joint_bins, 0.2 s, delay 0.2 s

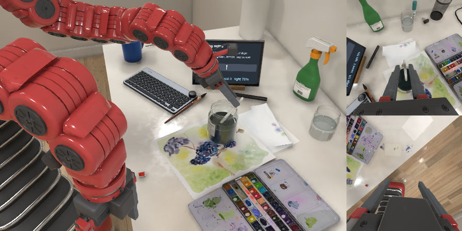R joints 24 25 -18 10 -10 -39 7, 694 -161 1008, 0 0 -100, 0 -100 0, 80. L joints -13 8 27 21 29 -28 -138, 674 379 897, 46 34 -82, 61 -79 1, 24. Torso joints 753. Camera 931 -345 1528, -40 62 -68, 85 52 -2

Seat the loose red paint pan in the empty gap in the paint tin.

128 128 128 128 128 128 128 255 133 128 129 132 131 125 132 107 128
